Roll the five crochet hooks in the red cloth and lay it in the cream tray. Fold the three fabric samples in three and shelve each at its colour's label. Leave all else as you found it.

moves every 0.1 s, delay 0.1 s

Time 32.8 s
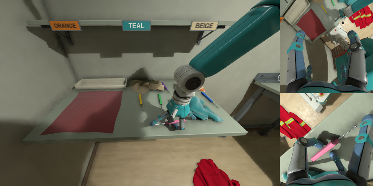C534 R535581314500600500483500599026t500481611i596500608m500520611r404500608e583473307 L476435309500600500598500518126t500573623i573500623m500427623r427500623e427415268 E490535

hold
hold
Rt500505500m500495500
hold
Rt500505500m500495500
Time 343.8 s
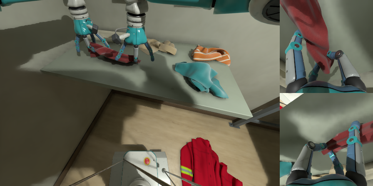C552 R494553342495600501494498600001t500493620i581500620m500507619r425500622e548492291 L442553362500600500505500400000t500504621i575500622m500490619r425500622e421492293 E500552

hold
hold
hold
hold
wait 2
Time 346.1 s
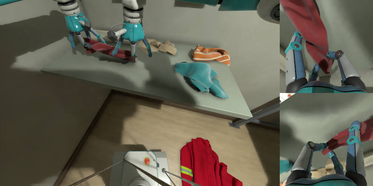C551 R491548344492599515494484599001t500493619i581500620m500507619r425500622e552493292 L438549362503599512505512401000t500503621i575500622m500490619r425500622e410496289 E500552

R494496505509501502500 L493495503508500499500
R495497505509500501500m500471474 L494496503509500500500
R496497505509500501500 L494497503509499500500
R496497504508500501500 L495498502507499500500
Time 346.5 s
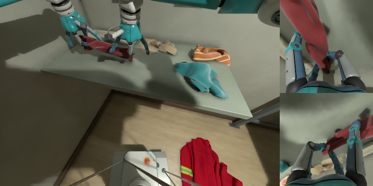C552 R488547347491596528495471596001t500493619i581500620m500507619r425500622e553494292 L435547364504597525505525403000t500503621i575500622m500490619r425500622e404499285 E500552

R498498502505500501500 L497498502505500501500
R499499501503500500500 L499498501503500501500
hold
hold
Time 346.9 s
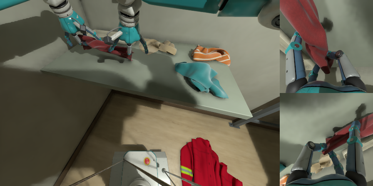C552 R487547348490593535495465594001t500493619i581500620m500507619r425500622e554495291 L434547365504595531506530405000t500503621i575500622m500490619r425500622e402501283 E500552

hold
hold
L499498499
Re502502501 Le499502500
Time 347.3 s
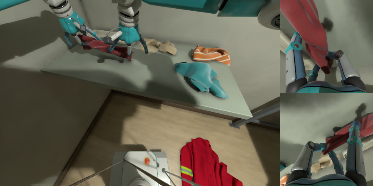C551 R487547348490593535495465593001t500493619i581500620m500507619r425500622e554495291 L434547365504595531506530405000t500503621i575500622m500490619r425500622e402501283 E500552

Re502504502 L500497499e498505501
R501497499e503506503 Le498507502
Re503507504 L500497500e497508502
Re503508504 Le497509503
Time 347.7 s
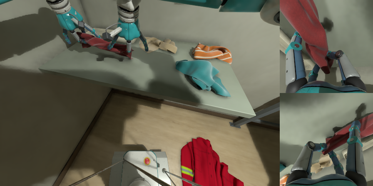C551 R487544348490593535495465593001t500493619i581500620m500507619r425500622e554493292 L434544365504595531506530405000t500503621i575500622m500490619r425500622e401500283 E500552

Re502510504 Le497510503
Re502511504 Le496512503
Re502512505 Le496513504
Re502512506 Le497514504
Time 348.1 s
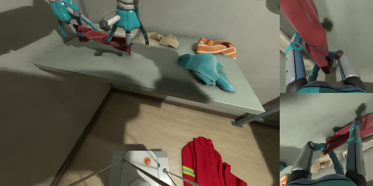C551 R487536348490593535495465593001t500493619i581500620m500507619r425500622e556490294 L434536365504595531506530405000t500503621i575500622m500490619r425500622e400497285 E500552

Re502512506 Le497513505
Re501513506 Le497513505
Re501513506 Le497513505
Re501512506 Le498514505
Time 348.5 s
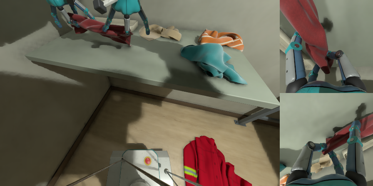C551 R487527348490593535495465594001t500493619i581500620m500507619r425500622e556486296 L434527365504595531506530405000t500503621i575500622m500490619r425500622e399493287 E500552

R500498499e501512506 Le498513505
Re500512505 Le498512505
Re500511505 Le498511505
Re500509504 Le499510504
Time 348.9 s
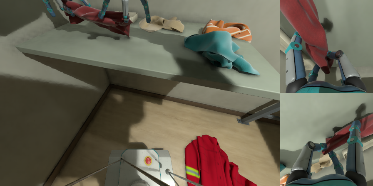C552 R487518348490593535495465593001t500493619i582500620m500507619r425500622e557482299 L434517365504595531506531405000t500503621i575500622m500490619r425500622e398489289 E500552

R500499499e500508503 L500499499e499509503
Re500507503 Le499507503
hold
Re500504501 Le499504501
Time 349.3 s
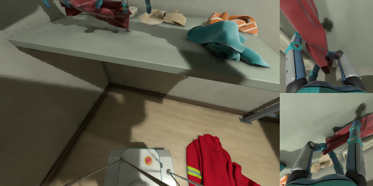C552 R487512348490593535495465593001t500493619i582500620m500507619r425500622e556480300 L434512365504595531506530405000t500503621i575500622m500490619r425500622e397487291 E500552

R501499499 L500499499
hold
hold
R500499499
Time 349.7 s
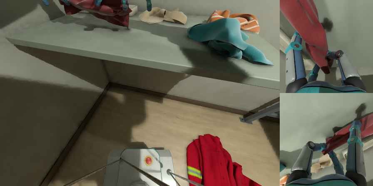C552 R487511348490593535495465593001t500493619i582500620m500507619r425500622e556480301 L434511365504595531506530405000t500503621i575500622m500490619r425500622e397487291 E500552

hold
hold
B504500501
B514500503
B528500506
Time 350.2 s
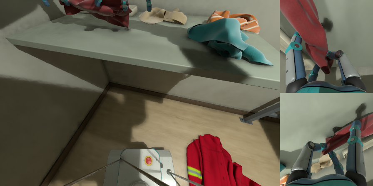C551 R487511348490593535495465593001t500493619i582500619m500507619r425500622e556480301 L434511365504595531506531405000t500503621i575500622m500490619r425500622e397487292 E500552

B542500510
B551501512
L499498500 B555501513
B555502509
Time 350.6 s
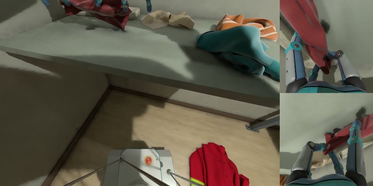C552 R487511348490593535495465594001t500493619i582500619m500507619r425500622e556480301 L434511365504595531506530405000t500503621i575500622m500490619r425500622e397487291 E500552

B550502506
B541503502
B528503498
hold
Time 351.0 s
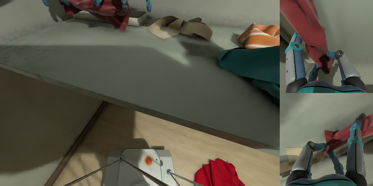C552 R487511348490593534495465594001t500493619i582500619m500507619r425500622e556480300 L434511365504595530506530405000t500503621i575500622m500490619r425500622e397487290 E500552

hold
hold
hold
hold
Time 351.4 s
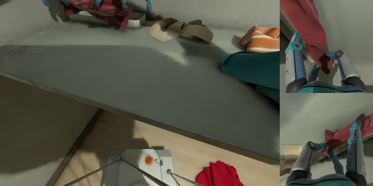C551 R487511348490593535495465593001t500493619i583500619m500507619r425500622e556480301 L434510365504595531506531405000t500503621i575500622m500490619r425500622e397487291 E500552

hold
hold
hold
hold
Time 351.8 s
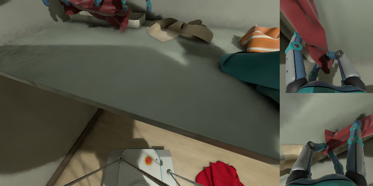C551 R487511348490593535495465593001t500493619i583500619m500507619r425500622e556480301 L434511365504595531506530405000t500503621i575500622m500490619r425500622e397487291 E500552

hold
B500500500
E500499
E502486
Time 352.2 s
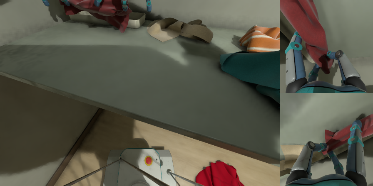C552 R487511348490593535495465593001t500493619i583500619m500507619r425500622e556480301 L434511365504595531506530405000t500503621i575500622m500490619r425500622e397487291 E500552

E507459
E513428
E517408
E517408
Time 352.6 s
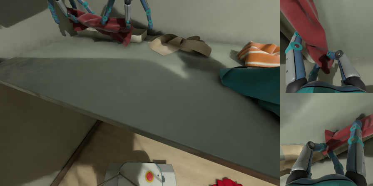C544 R490514346491593535498465594001t500493619i583500619m500507619r425500622e558482297 L437514364504595531503530405000t500503621i575500622m500490619r425500622e399490291 E501544

E512430
hold
hold
hold
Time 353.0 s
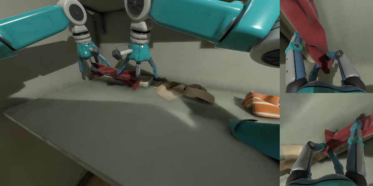C524 R497522342493593535503465594001t500493619i583500619m500507619r425500622e562490289 L446521364506595530498530405000t500503621i575500622m500490619r425500622e403498293 E505525

hold
hold
hold
hold
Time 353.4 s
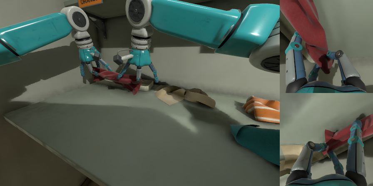C523 R497522342493593535504465594001t500493619i583500619m500507619r425500622e562491289 L446522364506595530497530405000t500503621i575500622m500490619r425500622e403498293 E505524

hold
hold
hold
hold
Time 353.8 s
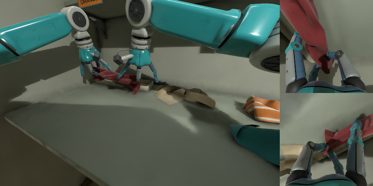C523 R497522342493593535504465594001t500493619i583500619m500507619r425500622e562491289 L446522364506595530497530405000t500503621i575500622m500490619r425500622e403498293 E505524

hold
hold
hold
hold
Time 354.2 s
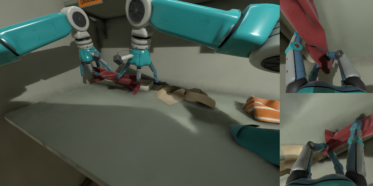C523 R497522342493593535504465594001t500493619i583500619m500507619r425500622e562491289 L446522364506595530497530405000t500503621i575500622m500490619r425500622e403498293 E505524

hold
hold
hold
hold
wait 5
